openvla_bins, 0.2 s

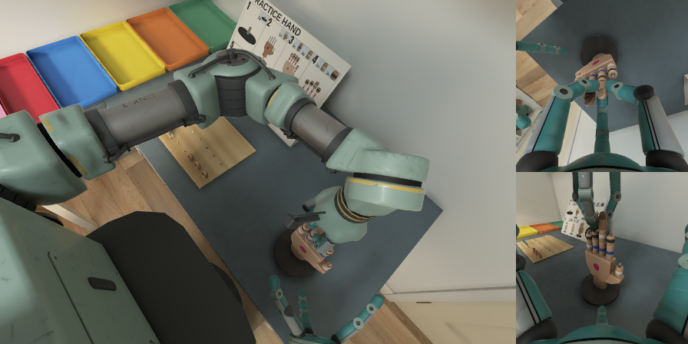R 118 224 496, 16 -87 47, 79 40 46, 142, tips 0 -109 127, 96 55 129, -96 55 129. L 125 118 500, -11 46 88, -66 -70 28, 11, tips 0 14 145, 12 -6 145, -11 -6 146. Base. Camera 690, 11 -46 -88

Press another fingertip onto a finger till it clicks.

128 128 128 128 128 128 255 128 128 128 128 128 128 128 128 128 129 128 129 128 128 128 0 128 128 128 128 128 128 128 128 128 128 128 128
